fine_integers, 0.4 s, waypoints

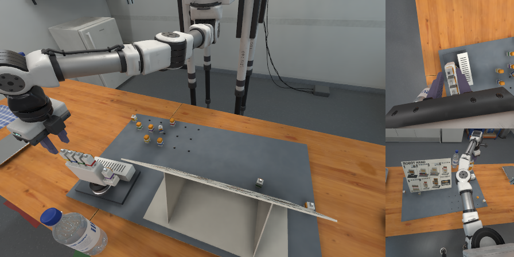R 928 -182 246, 3 -24 -97, -99 -14 0, 30. Base. Camera 1057 318 591, -63 -34 -70, -41 91 -8
92794,-18155,24647,22398,-19511,2717,3004,0,0,0

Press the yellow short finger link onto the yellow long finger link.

86178,-20101,29490,22818,-19918,1737,3804,-5,4,3
